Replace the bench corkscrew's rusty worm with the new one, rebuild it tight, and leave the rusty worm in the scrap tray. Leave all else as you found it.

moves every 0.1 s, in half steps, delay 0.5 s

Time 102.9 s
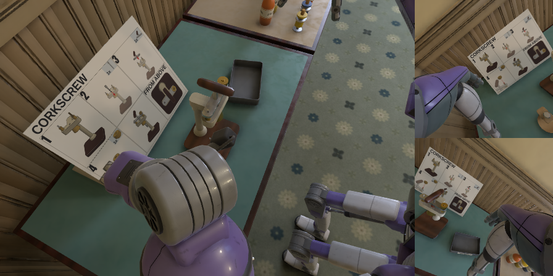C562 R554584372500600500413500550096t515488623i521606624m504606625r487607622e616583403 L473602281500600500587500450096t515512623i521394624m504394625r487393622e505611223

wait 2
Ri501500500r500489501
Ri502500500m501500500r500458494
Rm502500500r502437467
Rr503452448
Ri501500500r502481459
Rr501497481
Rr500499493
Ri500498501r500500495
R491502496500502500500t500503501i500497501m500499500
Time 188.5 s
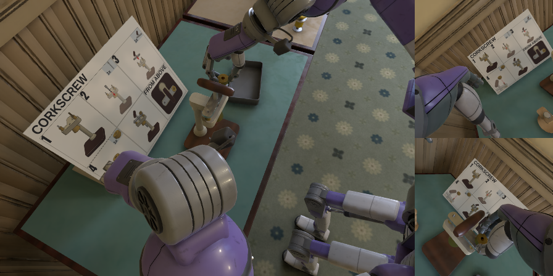C562 R508613353500600500401500514019t515530624i524565625m507564625r490542556e593577394 L473602281500600500587500450096t515512623i521394624m504394625r487393622e505611223

R572520524498522500500
R564534518499520498500
R550552513500520498500
R535566507500520498500
R527574500500520498500
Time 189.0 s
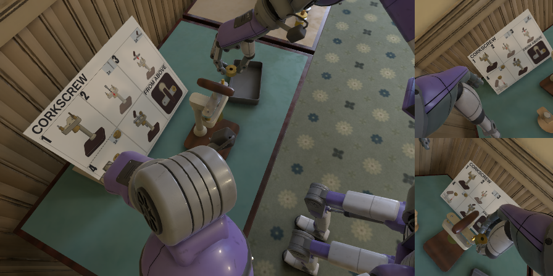C562 R517608355499600501403499522019t515530624i524565625m507564625r489543556e602574397 L473602281500600500587500450096t515512623i521394624m504394625r487393622e505611223

R521576497500518498500
R517578498500514500500e495526505
R514582501500510500500
R508582502500506500500
R502586500
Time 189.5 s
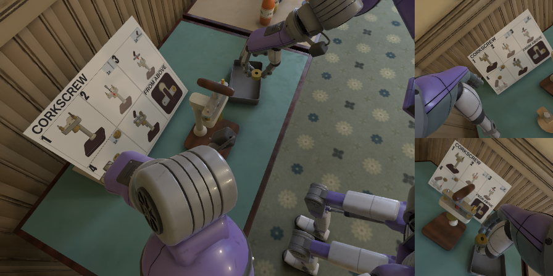C562 R532621358500600500409500541019t515530624i524565625m507563625r489543556e609580401 L473602281500600500587500450096t515512623i521394624m504394625r487393622e505611223

R500584500
R502580500
R500568502e494530500
R499560504
R500548502
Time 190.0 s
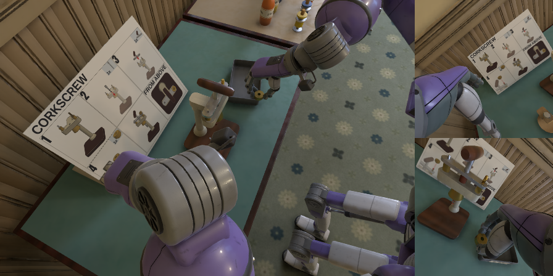C562 R535643358500600500414500550019t515530624i524565625m507563625r489543556e607590402 L473602281500600500587500450096t515512623i521394624m504394625r487393622e505611222

R502538500
R502528499
R500518498t503518494i498490497
hold
R500502500
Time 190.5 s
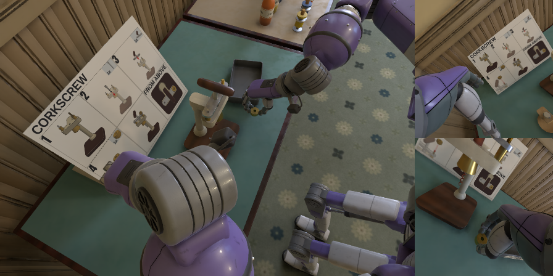C562 R535663359500600500413500550019t515530624i524565625m507563625r489543556e605599402 L473602281500600500587500450096t515512623i521394624m504394625r487393622e505611223

hold
hold
R500502500
R500504500
R498508500
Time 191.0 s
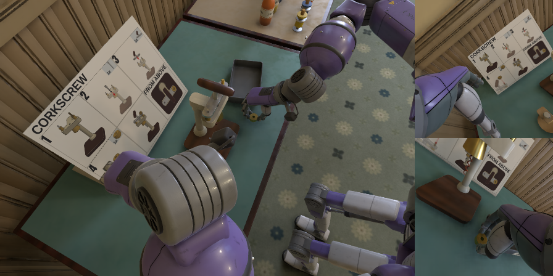C562 R535668359500600500413500550019t516530624i524565625m507563625r489543556e605602402 L473602281500600500587500450096t515512623i521394624m504394625r487393622e505611223

R498512500
R500512500
R502510499
hold
R500502500
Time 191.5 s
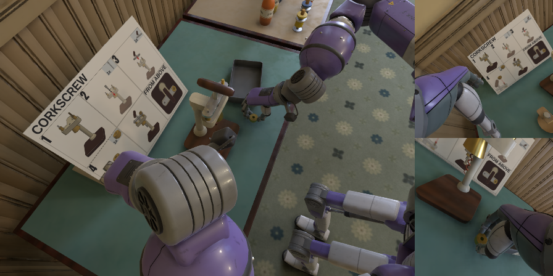C562 R535669359500600500413500550019t516530624i524565625m507563625r489543556e605602402 L473602281500600500587500450096t515512623i521394624m504394625r487393622e505611223

hold
hold
hold
R500502502t501514496i499492498m499494498
Rt500505499i500497499m500498499
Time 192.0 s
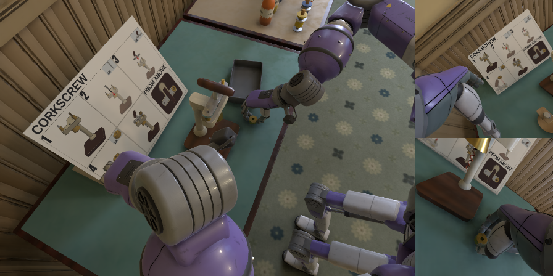C562 R535671358500600500413500550019t516530624i524565625m507563625r489543556e605604402 L473602281500600500587500450096t515512623i521394624m504394625r487393622e505611223

Rt500499500i500501500m500501500
Rt500499500i500502500
Rt500499500i500502500m500502500
Rt500498500i500502500m500503500
Rt500494500i500505500m500507500r500499502
Rt500492500i500506500m500508500r500499505
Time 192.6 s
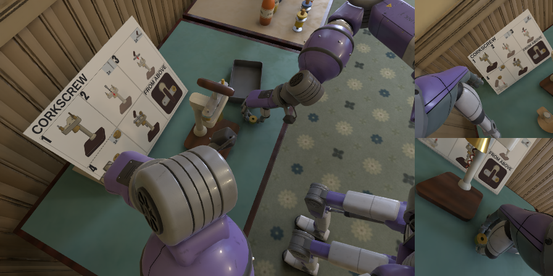C562 R535672359500600500413500550021t516529624i524566625m506564625r489543556e605604402 L473602281500600500587500450096t515512623i521394624m504394625r487393622e505611223

Rr501497506
Rt499497500r501498506
Rm500501500r500499505
hold
Rr500501502
hold
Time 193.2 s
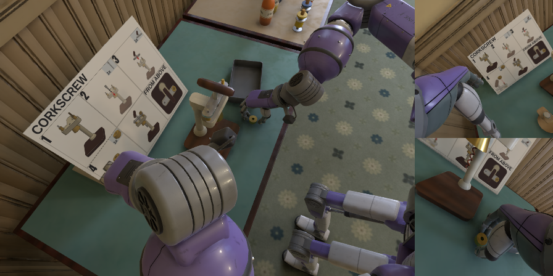C562 R535672359500600500413500550036t516521624i524573625m506572625r489542559e605604402 L473602281500600500587500450096t515512623i521394624m504394625r487393622e505611223

Rr500500501
hold
R500492500
R502482500
R502470500
R502458500
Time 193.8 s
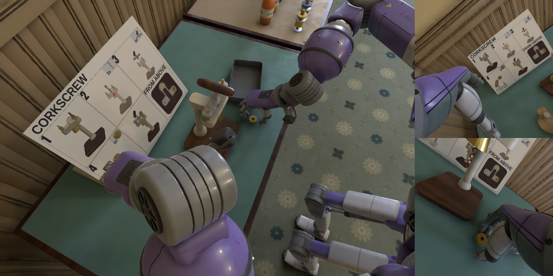C562 R535672359500600500413500550039t515520624i524574625m507574625r490540566e605604402 L473602281500600500587500450096t515512623i521394624m504394625r487393622e505611223

R500440502
R497426503e508454502
R501416504500502500500
R509408504500506500500
R510404509500510500500
R509400515500510498500
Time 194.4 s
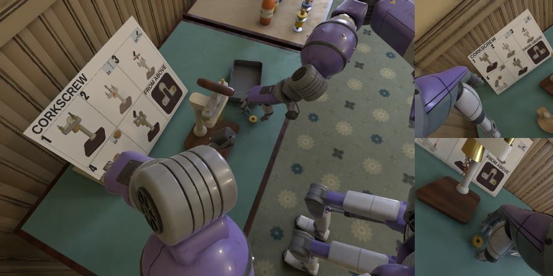C562 R535664359500600500413500550039t515520624i524574625m507574625r490540566e606599403 L473602281500600500587500450096t515512623i521394624m504394625r487393622e505611223

R506402516500510498500e517448496
R504406516500510500500
R503406513500510500500
R501406511500510498500
R502414509500508498500
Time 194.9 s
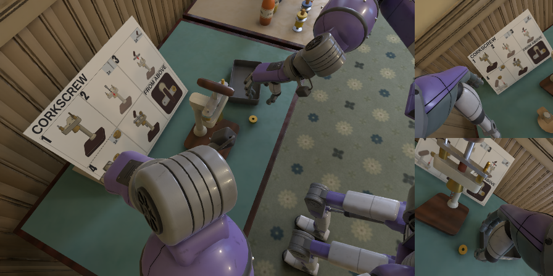C562 R537639361499600500416499554039t515520624i524574625m507574625r490540566e611586403 L473602281500600500587500450096t515512623i521394624m504394625r487393622e505611223

R506424510500508500500e507462489
R506436508500508500500
R505448505
R501466504500502500500
R501478502500504500500
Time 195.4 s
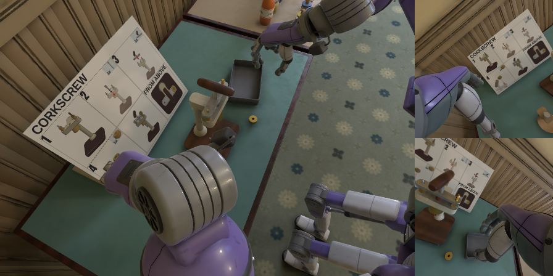C562 R538613364500600500422500562039t515520624i524574625m507574625r490540566e613574400 L473602281500600500587500450096t515512623i521394624m504394625r487393622e505611223

R500488500
R500496500
hold
hold
hold
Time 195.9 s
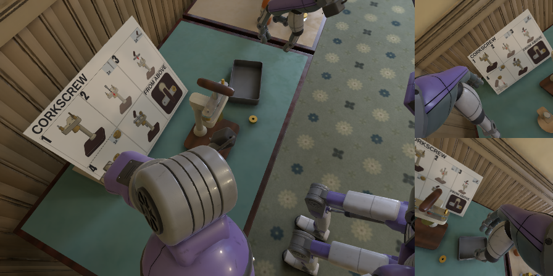C562 R539599366500600500425500566039t515520624i524574625m507574625r490540566e613569398 L473602281500600500587500450096t515512623i521394624m504394625r487393622e505611222

Lr500502500
Li501500500m501500500r500520501
Li502500500m502500500r501551487
Li502500500r502561457
Lr502539448
Lr502513465
Lr501501489
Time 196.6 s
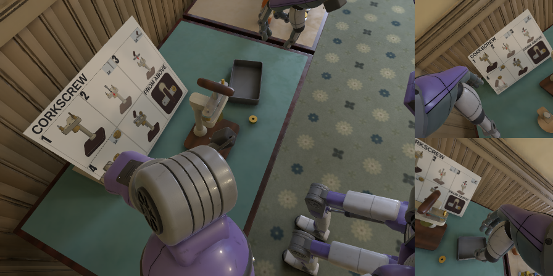C562 R539598366500600500425500566039t515520624i524574625m507574625r490540566e613568398 L473602281500600500587500450096t515512623i521394624m504394625r487400622e505611222

Lr500500495
hold
L503500505500502500500
L506498510500506500500t500498501i500501501m500502500r500500499e499492498
L508496518500512500500t500495501i500504501r500500499e498484493
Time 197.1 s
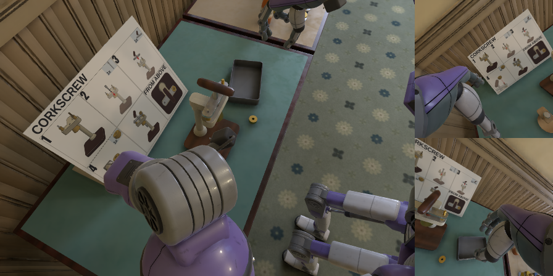C562 R539598366500600500425500566039t515520624i524574625m507574625r490540566e613568398 L473602281500600500587500450096t515512623i523394624m506394625r490460570e505611222

L508494525500516500500t500499500e499482496
L512494534500522500500t500493502m500503501e498480501
L518494542500526500500t500497501m500503500e497480505
L522494543500530500500t500494501m500502500e496482507
L524490543502532500500t500482502i500502501m500507501r500500498e496480507
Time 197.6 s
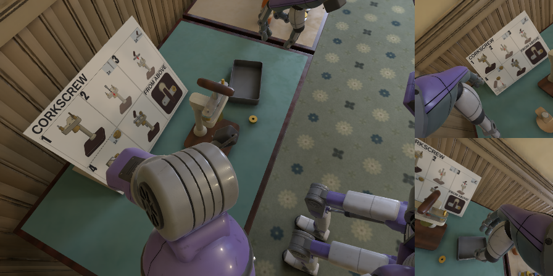C562 R539598366500600500425500566039t515520624i524574625m507574625r490540566e613569398 L474602284500600500584500446096t515510624i523397625m506395625r490460566e505609222

L524492545502532500500t500499500i501498499m500504500r501500500e495480511
L521492547500530498500t500501498i501500498m500504499r500500501e494480517
L517492548500530498500t500505498i501499498m500503499
L517490548502532500500t500500499i500502499m501504500
L519490548502532500500t500498500i500505500m501504500
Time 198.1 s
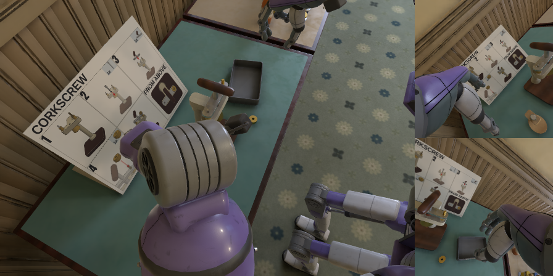C562 R539598366500600500425500566039t515520624i524574625m507574625r490540566e613568398 L479600294500600499568500427083t515499626i523403627m506400626r490460565e504603224

L521492547500530500500t500486501i500507501m500506500r500500499
L521492547500530500500t501466497i499516501m499515498r500500497
L520492544500530500500t500499500i500503500m500504500r501500500
L518492542500530500500t500509499i500501499m500500501r500500501
L517492537502528500500t499512500i501500499m500499501
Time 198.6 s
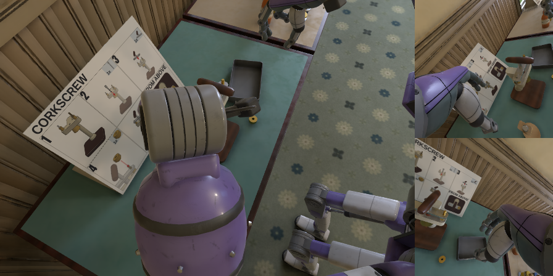C562 R539598366500600500425500566039t515520624i524574625m507574625r490540566e613569398 L485597307500600500543500410078t515499624i524406625m507407625r490460566e502600232

L517494533502524500500t500503500i500501500m500501500
L512496528500520500500t500499500
L508498518500512500500i500501500
L505500512500508500500i500501500
L503500505
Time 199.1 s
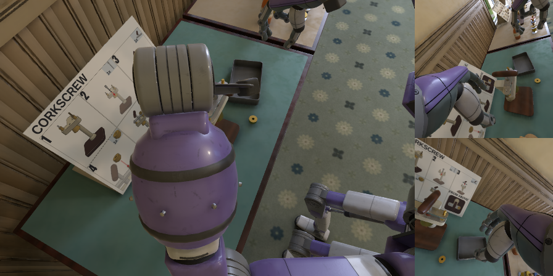C562 R539598366500600500425500566039t515520624i524574625m507574625r490540566e613569398 L490595319500600500516500401061t515491624i524415625m506414626r490460566e501598243

Lt500501500
hold
L500500500
hold
L501500502500502500500
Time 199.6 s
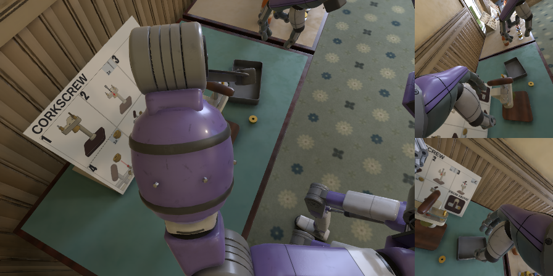C562 R539598366500600500425500566039t515520624i524574625m507574625r490540566e613569398 L493594324500600500505500400059t515490624i524416626m506415625r490460566e501598248

L502502507500504500500t500499500
L505504512500508500500m500501500
L508504516500512500500i500501500m500502500
L513506522500516500500t500494500i500503500m500503500
L516506527500520500500t500498500i500502500m500502500
L519510532500524500500t500495500i500502500m500503500
L520510534500528500500t499500500m500501500
L522512536500530500500t500496500i500502500m500502500
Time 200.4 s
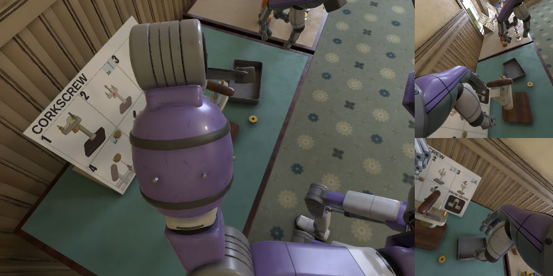C562 R539598366500600500425500566039t515520624i524574625m507574625r490540566e613569398 L493595325500600500500500400059t515490624i524416626m506416625r490460566e501598250

L521512538500532500500t500501500i500502500
L520514536500530500500t500496500i500502500m500503500
L520516534500528500500t500499500i500502500
L515526524500518500500t500496500i500502500
L507536512500508500500t501489498i500506499m500505499r500500498e500518498
